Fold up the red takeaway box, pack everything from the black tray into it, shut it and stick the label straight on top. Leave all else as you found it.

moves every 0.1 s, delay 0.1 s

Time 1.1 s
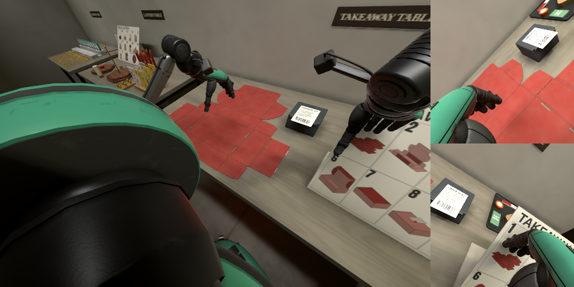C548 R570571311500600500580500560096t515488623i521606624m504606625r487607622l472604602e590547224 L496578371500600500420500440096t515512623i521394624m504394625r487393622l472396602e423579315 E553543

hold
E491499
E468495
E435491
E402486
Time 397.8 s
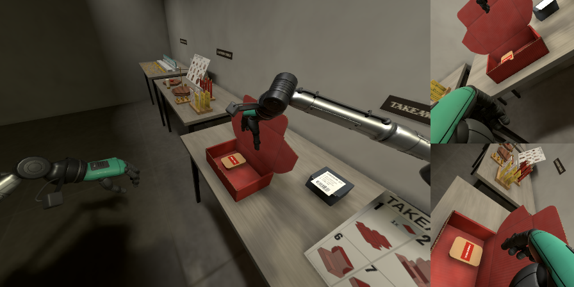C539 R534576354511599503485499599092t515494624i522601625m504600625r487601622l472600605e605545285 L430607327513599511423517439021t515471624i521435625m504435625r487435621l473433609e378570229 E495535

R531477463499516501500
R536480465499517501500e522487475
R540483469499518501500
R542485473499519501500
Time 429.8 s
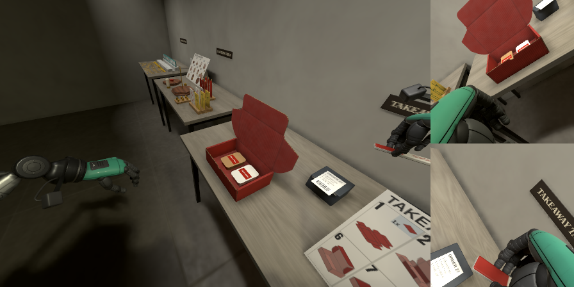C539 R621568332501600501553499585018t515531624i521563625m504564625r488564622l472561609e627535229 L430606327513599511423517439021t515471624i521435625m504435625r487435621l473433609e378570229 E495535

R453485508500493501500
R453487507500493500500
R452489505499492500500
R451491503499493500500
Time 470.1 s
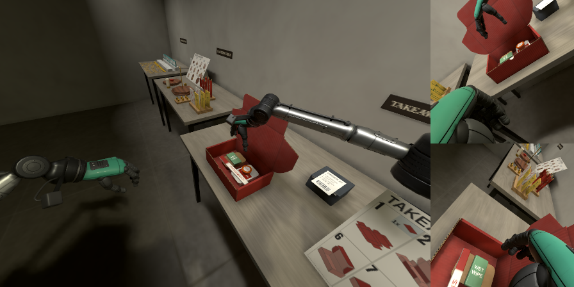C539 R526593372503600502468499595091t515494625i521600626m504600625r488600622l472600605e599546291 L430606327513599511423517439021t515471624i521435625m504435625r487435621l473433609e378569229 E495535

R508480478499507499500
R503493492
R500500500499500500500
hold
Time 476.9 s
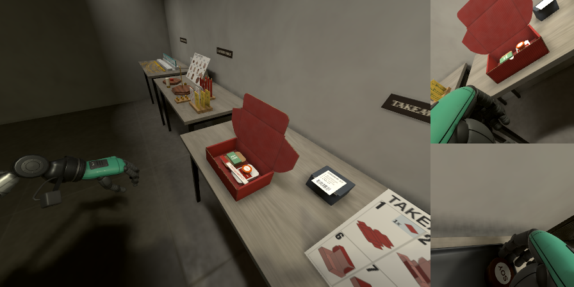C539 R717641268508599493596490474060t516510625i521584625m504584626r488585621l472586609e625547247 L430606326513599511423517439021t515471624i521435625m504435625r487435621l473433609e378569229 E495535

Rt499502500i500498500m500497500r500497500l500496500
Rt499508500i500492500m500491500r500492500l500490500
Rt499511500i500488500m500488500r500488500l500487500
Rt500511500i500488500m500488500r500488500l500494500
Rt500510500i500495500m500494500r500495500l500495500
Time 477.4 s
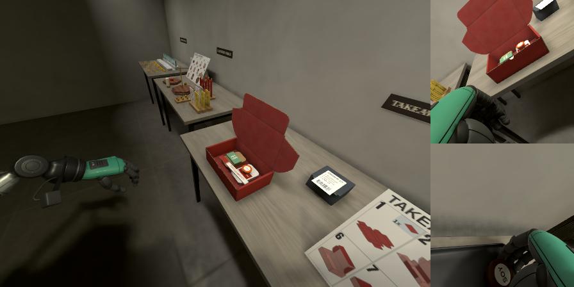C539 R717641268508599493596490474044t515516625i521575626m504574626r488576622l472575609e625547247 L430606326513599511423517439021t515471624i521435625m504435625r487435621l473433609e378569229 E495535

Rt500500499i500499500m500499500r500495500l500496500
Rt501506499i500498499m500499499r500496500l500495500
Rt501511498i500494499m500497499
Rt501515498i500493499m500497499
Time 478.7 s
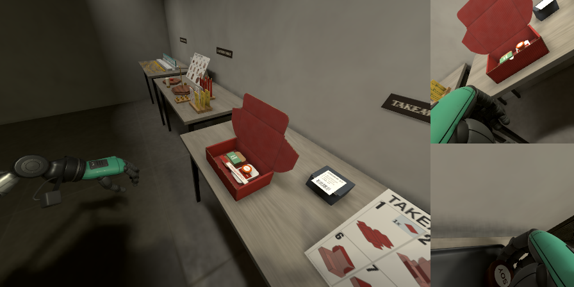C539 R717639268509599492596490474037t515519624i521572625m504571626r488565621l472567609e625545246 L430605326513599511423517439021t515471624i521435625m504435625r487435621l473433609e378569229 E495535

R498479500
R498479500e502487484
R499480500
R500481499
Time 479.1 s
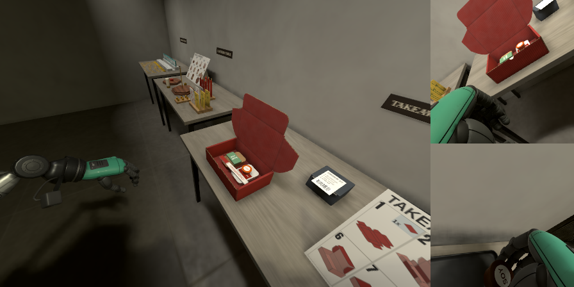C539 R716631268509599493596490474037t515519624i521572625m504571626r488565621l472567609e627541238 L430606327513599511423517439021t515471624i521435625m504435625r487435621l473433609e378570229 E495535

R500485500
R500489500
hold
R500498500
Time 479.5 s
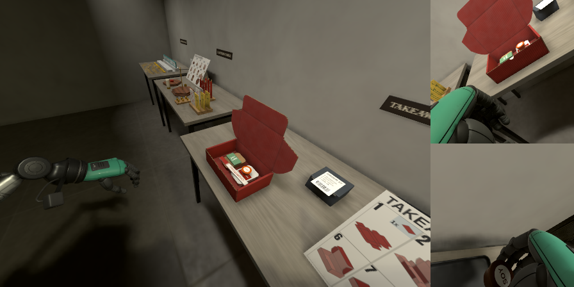C539 R716625268509599493596490474037t515519624i521572625m504571626r488565621l472567609e627539234 L430607327513599511423517438021t515471624i521435625m504435625r487435621l473433609e378570230 E495535

Rt500515498
hold
R498499501
R492493505500499500500
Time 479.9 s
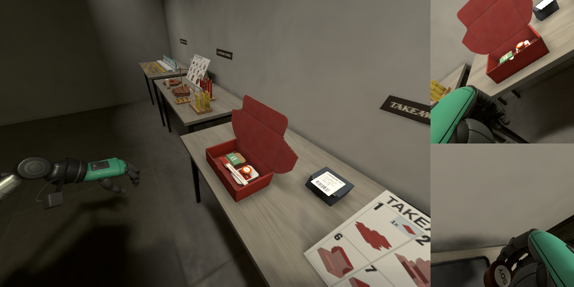C539 R716625268509599493596490474038t515519624i521572625m504571626r488565621l472567609e627538233 L430607327513599511423517439021t515471624i521435625m504435625r487435621l473433609e378570230 E495535

R485484511500498500500
R478474517500497500500
R472468521500496500500
R468465523500496500500
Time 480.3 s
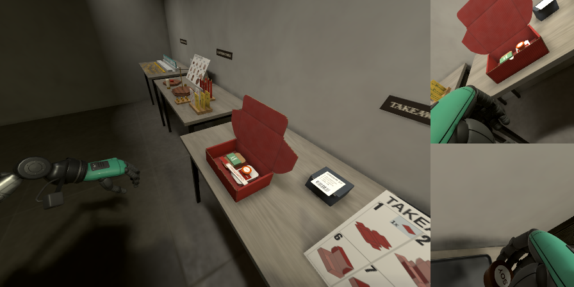C539 R707615275509599493597489479038t515519625i521572625m504571626r488565621l472567609e626534225 L430607327513599511423517439021t515471624i521435625m504435625r487435621l473433609e378570230 E495535

R466466523500495501500
R465468523500494501500
R465470523500493501500
R463471523500492501500
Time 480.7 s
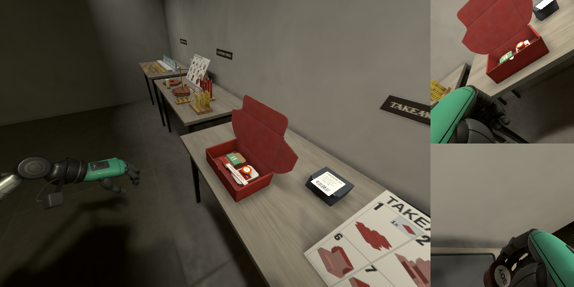C539 R694602284510599494598489486037t515519625i521572625m504571626r488565621l472567609e625531219 L430607327513599511423517439021t515471624i521435625m504435625r487435621l473433609e378570230 E495535

R462472523500491501500
R461474524500490500500
R460476524500489501500
R458478525500488501500
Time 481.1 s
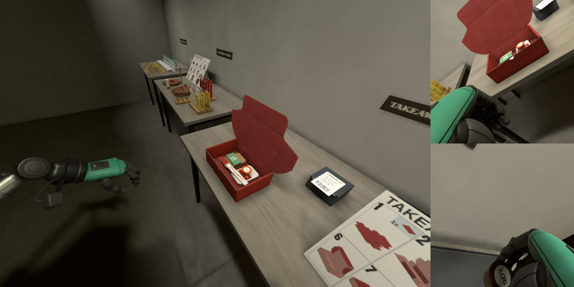C539 R675589296511599496599489501037t515519625i521572625m504571626r488565621l472567609e624529215 L430607327513599511423517439021t515471624i521435625m504435625r487435621l473433609e378570230 E495535

R458479525500487501500
R458479523499487501500t499515497
R458479522499486501500
R458480523500485501500
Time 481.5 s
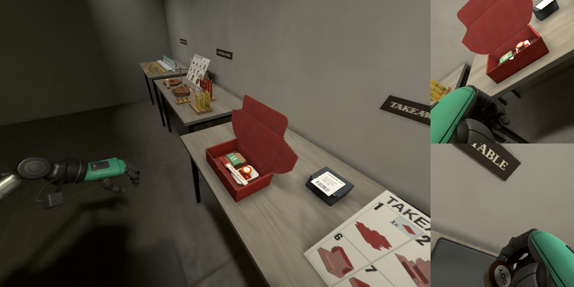C539 R657579306512599497597489521037t514519624i521572625m504571626r488565621l472567609e624529216 L430607327513599511423517439021t515471624i521435625m504435625r487435621l473433609e378570230 E495535

R457481523500485500500
R456482521500485500500
R455483520500484501500
R454484518500484501500
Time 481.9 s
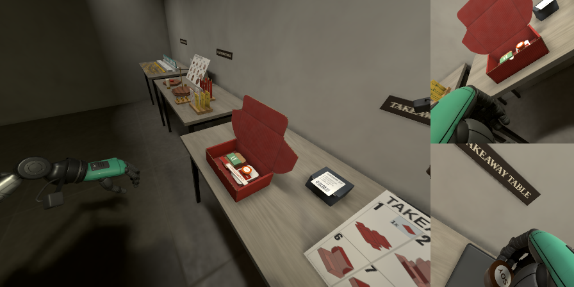C539 R641572315512599500591489540037t513519624i521572625m504571626r488565621l472567609e625529219 L430607327513599511423517439021t515471624i521435625m504435625r487435621l473433609e378570229 E495535

R452486518500483500500
R452488516500483500500
R453489514500483501500t502515497m501494498e502507517
R453490513500483501500
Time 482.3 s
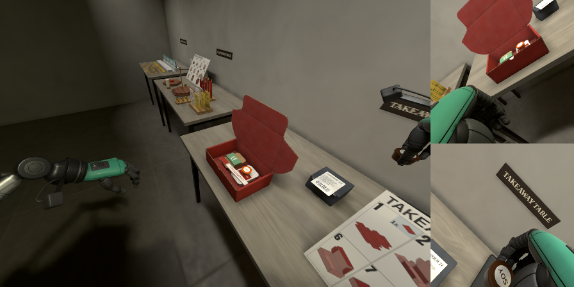C539 R617566323512599503576489564037t513519624i521572625m504571626r488565621l472567609e627531227 L430607327513599511423517439021t515471624i521435625m504435625r487435621l473433609e378570229 E495535

R455491512500484501500
R472494507500490500500
hold
R500500500
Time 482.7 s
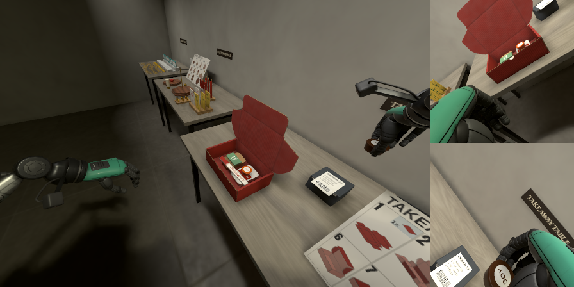C539 R605563327511599505565489575037t514519624i521572625m504571625r488565621l472567609e627532233 L430607327513599511423517439021t515471624i521435625m504435625r487435621l473433609e378570229 E495535

hold
hold
hold
R478496504500493501500
R457493507500486500500
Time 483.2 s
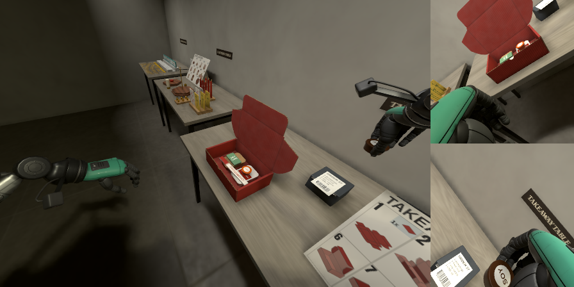C539 R605563327511599505565489575037t514519624i521572625m504571625r488565621l472567609e627532233 L430607327513599511423517439021t515471624i521435625m504435625r487435621l473433609e378570229 E495535

R448494507500483500500
R447497506500482500500
R447500506500482500500
R448503507500483500500
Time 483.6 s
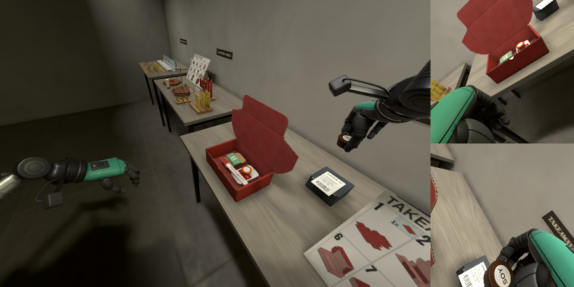C539 R584561330510599507545489588037t514519624i521572625m504571625r488565621l472567609e626534244 L430607327513599511423517439021t515471624i521435625m504435625r487435621l473433609e378570229 E495535

R450507510500482501500
R452509513500482501500
R455510517500482501500
R457512521501482500500
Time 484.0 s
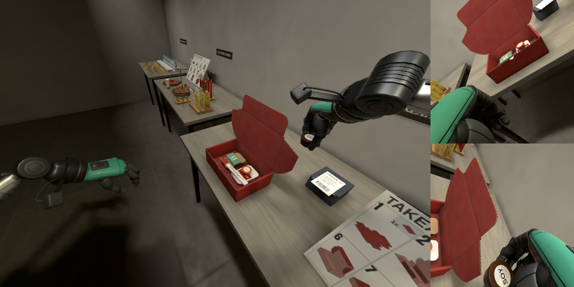C539 R560564336507599509517490598037t514519624i521572625m504571625r488565621l472567609e621539263 L430607327513599511423517439021t515471624i521435625m504435625r487435621l473433609e378570230 E495535

R460514526501483500500
R462516529500483501500
R465519533500484501500e482510527
R469522536501486500500
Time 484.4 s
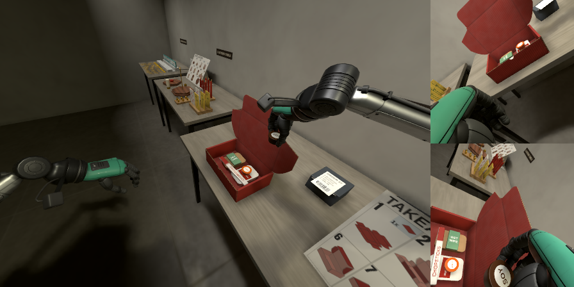C539 R542571348504599510491490599037t514519624i521572625m504571625r488565621l472567609e613544276 L430607327513599511423517439021t515471624i521435625m504435625r487435621l473433609e378570229 E495535

R473524538501487500500
R475526540501487501500
R478528539501488501500
R481530537501489500500
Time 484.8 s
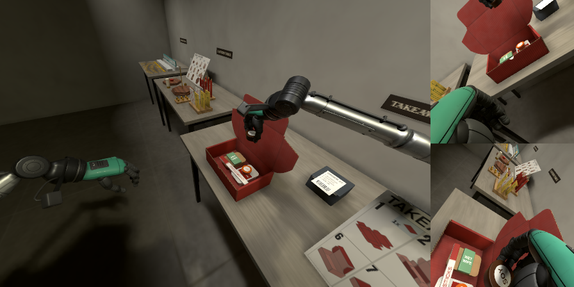C539 R530581364502599511471490595037t514519624i521572625m504571625r488565621l472567609e603550287 L430606327513599511423517439021t515471624i521435625m504435625r487435621l473433609e378569229 E495535

R485534536501490500500
R488537534502491501500e479511513
R493541531502493501500
R498541528501495500500
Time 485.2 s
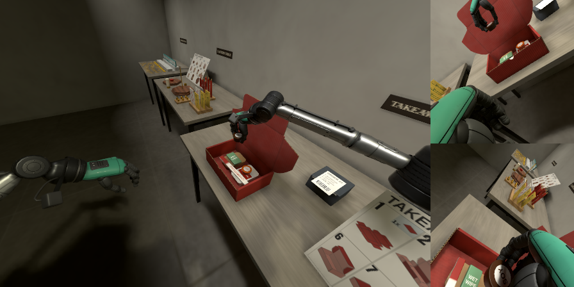C539 R523594378501599511458490590037t514519624i521572625m504571625r488565621l472567609e595554292 L430606327513599511423517439021t515471624i521435625m504435625r487435621l473433609e378569229 E495535

R500534521501497500500
R501523514
R502512507
hold
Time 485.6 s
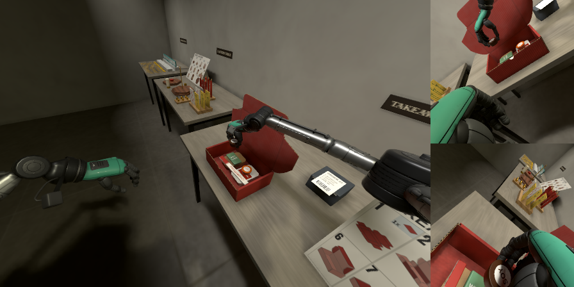C539 R522609387500599512453490588037t514519624i521572625m504571625r488565621l472567609e588559295 L430606327513599511423517439021t515471624i521435625m504435625r487435621l473433609e378569229 E495535

hold
hold
Rt502515497
hold
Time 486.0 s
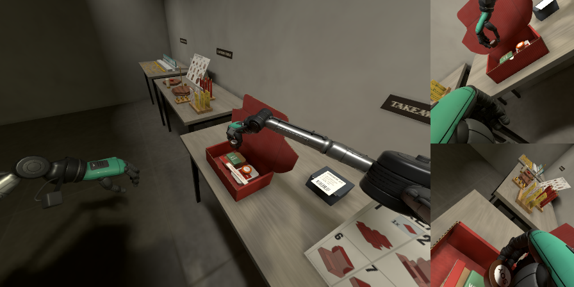C539 R522610388500599512454489588037t514519624i521572625m504571625r488565621l472567609e588559295 L430606327513599511423517439021t515471624i521435625m504435625r487435621l473433609e378569229 E495535

R501503500
R501510500
R502518501500499500500
R503526503
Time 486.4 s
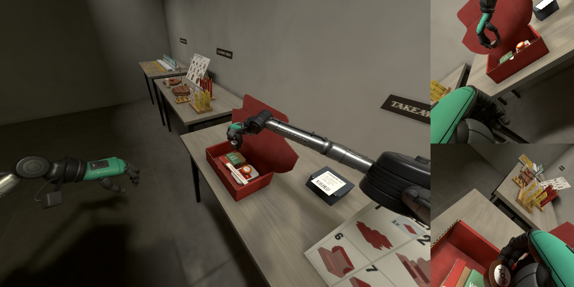C539 R523613388500599512453489588037t515519624i521572625m504571625r488565621l472567609e587561295 L430606327513599511423517439021t515471624i521435625m504435625r487435621l473433609e378569229 E495535

R503530504
R503530504
R504527503e494507500
R503521502
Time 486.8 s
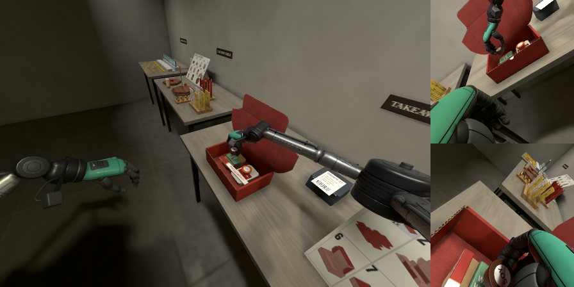C539 R524624389500599512453489588037t515519624i521572625m504571625r488565621l472567609e584564294 L430606327513599511423517439021t515471624i521435625m504435625r487435621l473433609e378569229 E495535

R501514501
R500510500
R499507500
R499505499
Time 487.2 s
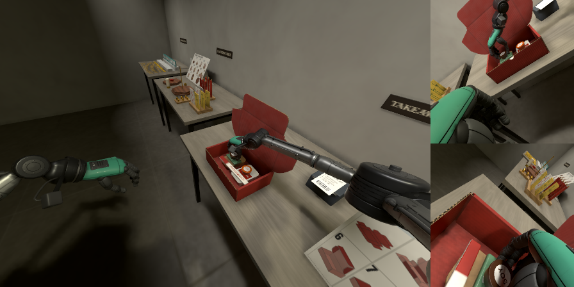C539 R525631390500599512453489588037t515519624i521572625m504571625r488565621l472567609e582567294 L430606327513599511423517439021t515471624i521435625m504435625r487435621l473433609e378569229 E495535

R500505499
hold
hold
Rt501507499i500496499m500497499
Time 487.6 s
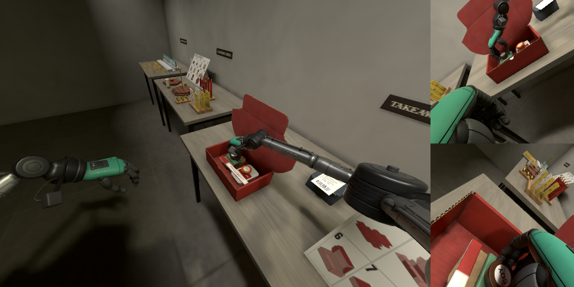C539 R525632390500599512453489588037t515519624i521572625m504571625r488565621l472567609e582567295 L430606327513599511423517439021t515471624i521435625m504435625r487435621l473433609e378569230 E495535

Rt500501500i500500501m500499500
Rt500499500i500501500m500501500r500501500l500501500
Rt500498500i500501500m500502500r500502500l500502500
Rt500497500i500502499r500503500l500503500
Rt500496501i500502500m500502500r500504500l500504500
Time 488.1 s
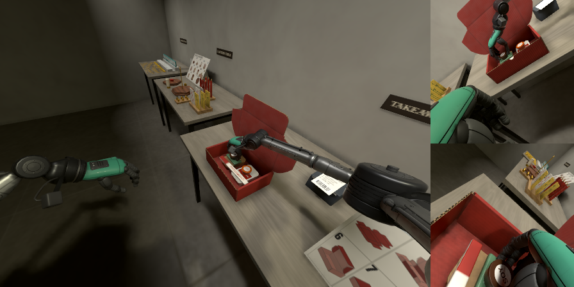C539 R525632390500599512453489588040t514518624i521574626m504573626r488566621l472568609e582567295 L430606327513599511423517439021t515471624i521435625m504435625r487435621l473433609e378569230 E495535

Rt501490501i500509500m500510500r500512500l500513500
Rt501487501i500510500m500511500r500516500l501515500
Rt501486500i500507500m500508500
Rt502487500r500508500
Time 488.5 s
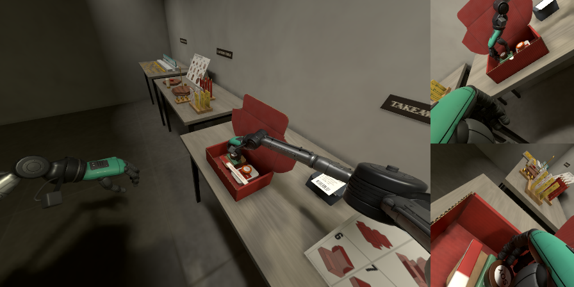C539 R524631390500599512453489588055t514513624i521583625m504583626r488580622l472582609e582567295 L430606327513599511423517439021t515471624i521435625m504435625r487435621l473433609e378569230 E495535

Rt502490500r500503500l500503500
hold
Rt501499500
Rt501502500
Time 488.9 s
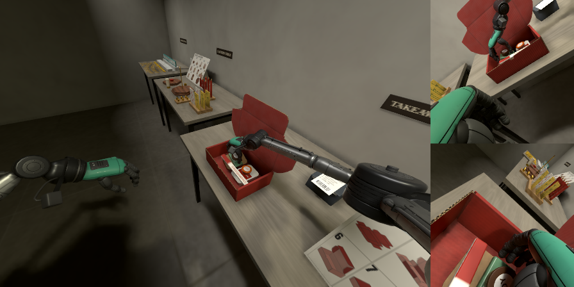C539 R525632390500599512453489588068t515501624i521584626m504584626r488585622l473586609e582567295 L430606327513599511423517439021t515471624i521435625m504435625r487435621l473433609e378569229 E495535

Rt501503500
Rt501504500
Rt501505500
Rt501506500
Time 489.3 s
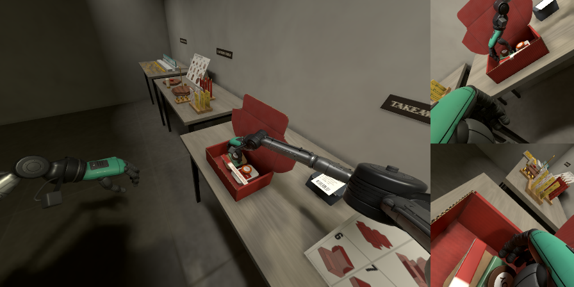C539 R525632390500599512453489588066t515503624i521584626m504584626r488585622l473587609e582567295 L430606327513599511423517439021t515471624i521435625m504435625r487435621l473433609e378569230 E495535

hold
Rt501505501
Rt500505501
hold
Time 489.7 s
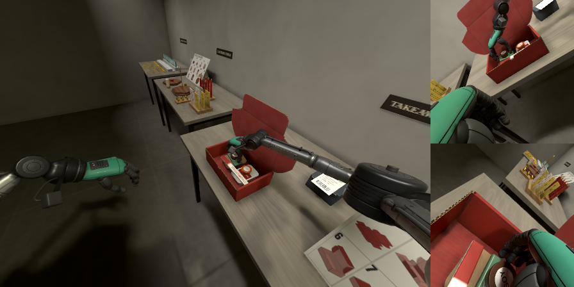C539 R525632390500599512453489588061t515508624i521584626m504584626r488585622l473587609e582567295 L430606327513599511423517439021t515471624i521435625m504435625r487435621l473433609e378569230 E495535

hold
hold
Rt501499500
hold
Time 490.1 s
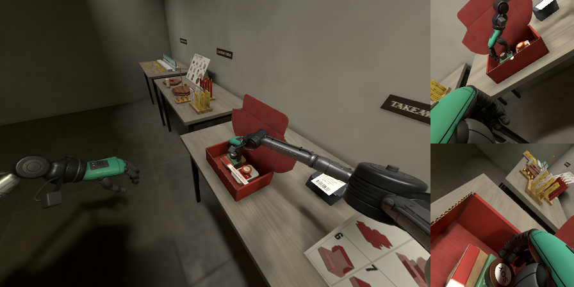C539 R524631390500599512453489588057t515513625i521584626m504584626r488585622l473587609e582567295 L430606327513599511423517439021t515471624i521435625m504435625r487435621l473433609e378569230 E495535

Rt501496500
Rt501496500
Rt501495500
hold
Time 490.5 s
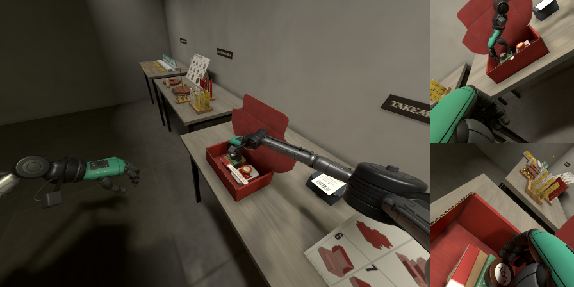C539 R524631390500599512453489588057t515512624i521584626m504584626r488585622l473587609e582567295 L430606327513599511423517439021t515471624i521435625m504435625r487435621l473433609e378569230 E495535

Rt501495500
hold
Rt501497500
hold
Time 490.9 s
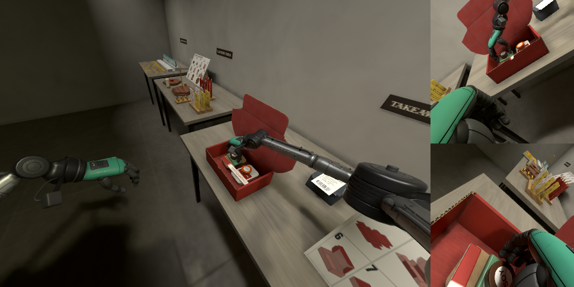C539 R524632390500599512453489588062t515507624i521584626m504584626r488585622l473587609e582567295 L430606327513599511423517439021t515471624i521435625m504435625r487435621l473433609e378569230 E495535

hold
Rt501501501
Rt501502501
Rt501503501
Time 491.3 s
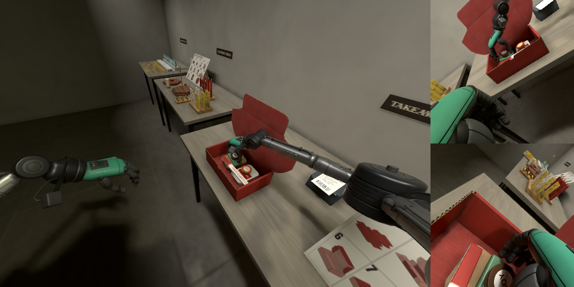C539 R525632390500599512453489588065t515504624i521584626m504584626r488585622l473587609e582567295 L430606327513599511423517439021t515471624i521435625m504435625r487435621l473433609e378569230 E495535

Rt501505500
hold
Rt500506500
hold
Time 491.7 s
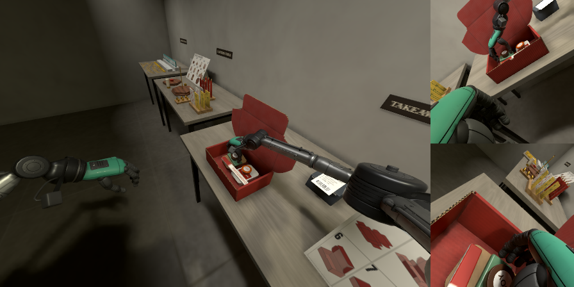C539 R525632390500599512453490588062t515507624i521584626m504584626r488585622l473587609e582567295 L430606327513599511423517439021t515471624i521435625m504435625r487435621l473433609e378569230 E495535

Rt500504500
hold
hold
hold
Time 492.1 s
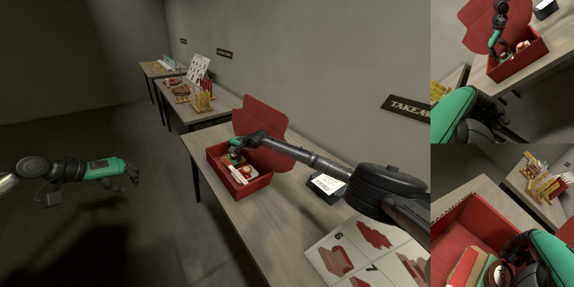C539 R524632390500599512453489588057t515512624i521584626m504584626r488585622l473587609e582567295 L430606327513599511423517439021t515471624i521435625m504435625r487435621l473433609e378569230 E495535

Rt500498501
hold
Rt501497501
Rt501497500
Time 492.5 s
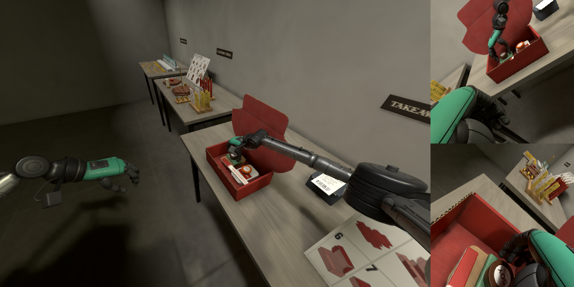C539 R524631390500599512453489588058t515511625i521584626m504584626r488585622l473587609e582567295 L430606327513599511423517439021t515471624i521435625m504435625r487435621l473433609e378569230 E495535

R501503499t501497500
R501500499t501497500
R500494499
R500488499
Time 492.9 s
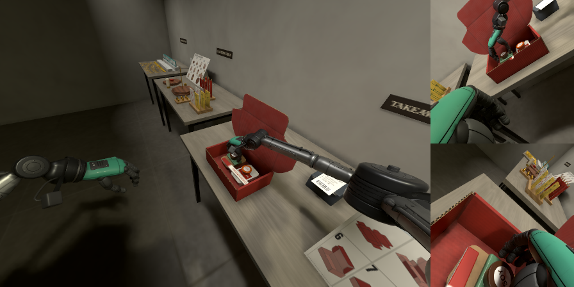C539 R525631389500599512453490588060t515509625i521584626m504584626r488585622l473587609e583566294 L430606327513599511423517439021t515471624i521435625m504435625r487435621l473433609e378569229 E495535

R499482499t500501500
R499479498
R499474497t499502500
R498469496
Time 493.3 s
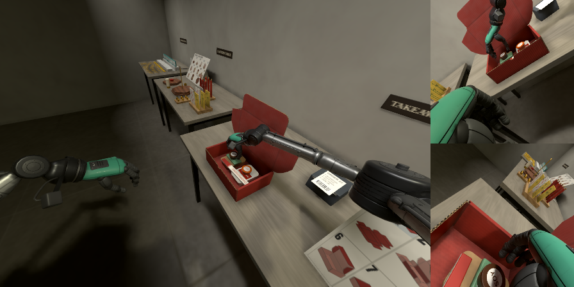C539 R524623389500599512453489588061t516509625i521584626m504584626r488585622l473587609e586563294 L430606327513599511423517439021t515471624i521435625m504435625r487435621l473433609e378569229 E495535

R499466495e510485501
R500466494
R500472495
R499480496
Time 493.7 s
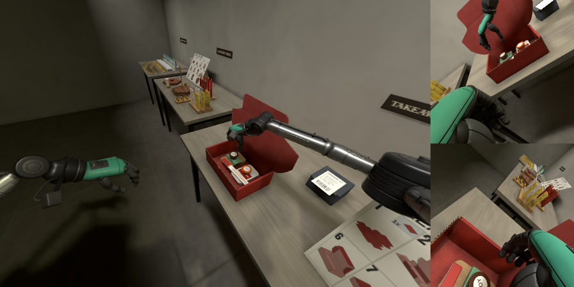C539 R524609387500599513453489588060t515509625i521584626m504584626r488585622l473587609e590558294 L430606327513599511423517439021t515471624i521435625m504435625r487435621l473433609e378569229 E495535

R500490498
hold
hold
hold
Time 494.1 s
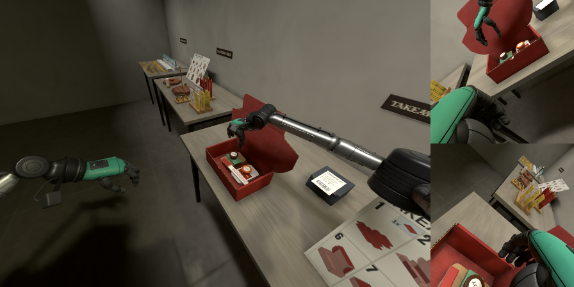C539 R524605386500599512453489588060t515509625i521584626m504584626r488585622l473587609e590557294 L430606326513599511423517439021t515471624i521435625m504435625r487435621l473433609e378569229 E495535

Rt500498500i499502500m500497499
Rt500493501i498509501m500483491r500490499l500496501
Rt500485500i496516500m501467475r501468484l503474497
Rt500482498i495517498m502466459r502457460l507454479
Rt500486497i496512497m502478460r502469452l506459457
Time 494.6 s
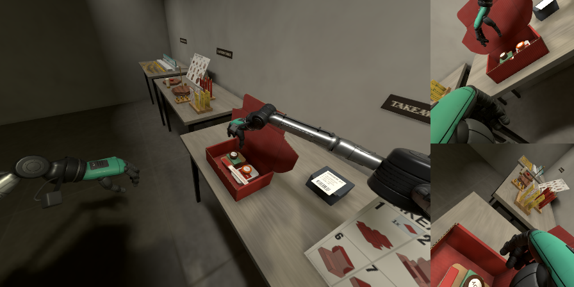C539 R524605386500599512453489588063t515502626i519594626m504566616r488572619l473579610e590557294 L430606327513599511423517439021t515471624i521435625m504435625r487435621l473433609e378569229 E495535

Ri498506498r502487465l503480455
Rr501498486l500498472
Rm500499496l500501492
Rm500500498r500500495l500500497
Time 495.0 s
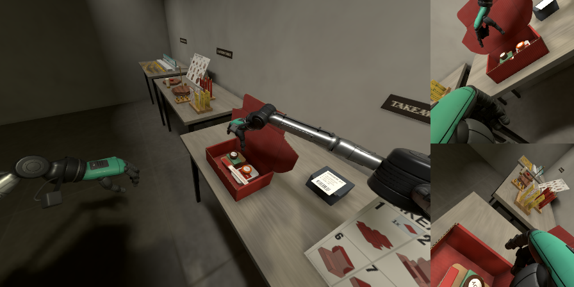C539 R524605386500599512453489588072t515488623i515606624m506544576r490540571l479539562e590557294 L430606327513599511423517439021t515471624i521435625m504435625r487435621l473433609e378569229 E495535

hold
Rr500501497
Rt500504502i500496502r500500499
R499499498499504500500t500503501i500497501
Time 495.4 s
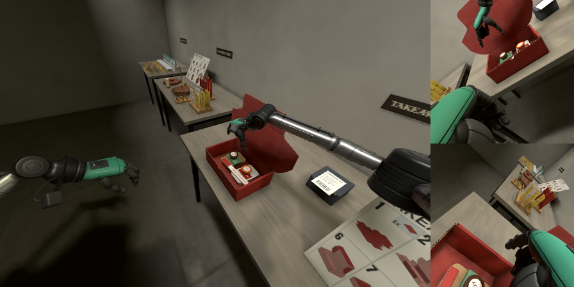C539 R524605386500599512453489588072t515488623i515606624m506544574r490540566l478539560e590557294 L430606327513599511423517439021t515471624i521435625m504435625r487435621l473433609e378569229 E495535

R497499495499508500500t500506501i500499500
R496499493499513501500t500506501i500497501
R495499492498516501500
R495499491498518501500t500508502i500494502m500500498r500500498l500501499
